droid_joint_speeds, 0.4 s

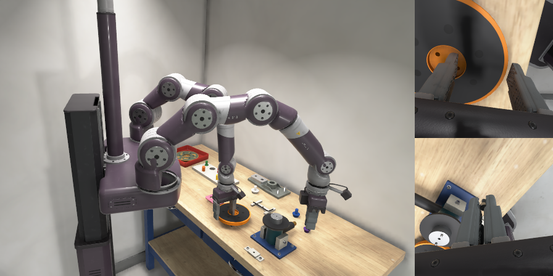R joints 11 48 22 66 0 44 -167, 545 -283 185, 0 0 -100, -39 -92 1, 9. L joints -29 45 42 86 1 6 131, 359 23 47, 0 0 -100, -97 -22 0, 67. Torso joints 828. Base. Camera -33 -990 787, 27 90 -35, 96 -27 4

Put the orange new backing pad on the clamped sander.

[0.00, 0.00, 0.00, -0.01, 0.00, 0.00, 0.00, 1.00, 0.00, 0.03, -0.02, 0.00, 0.01, -0.01, -0.01, 0.35, 0.000, 0.000, 0.000, 0.000]
